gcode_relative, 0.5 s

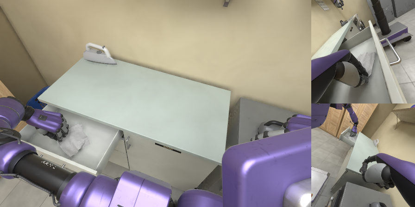R 528 -151 1104, 1 6 -100, 25 97 6, 0, tips 57 137 165, 50 192 212, 10 71 112, -17 65 103, -38 65 95. L 321 1047 752, 0 -1 -100, -33 94 -1, 0, tips 26 -69 218, 36 -91 220, 6 -87 219, -22 -88 213, -48 -91 191. Camera 6 308 1807, 62 18 -77, 34 -94 6

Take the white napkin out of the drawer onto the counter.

T2 G91 G1 X7.4 Y-13.6 Z69.8 A1.1 B0.4 C-3.0 S0.6
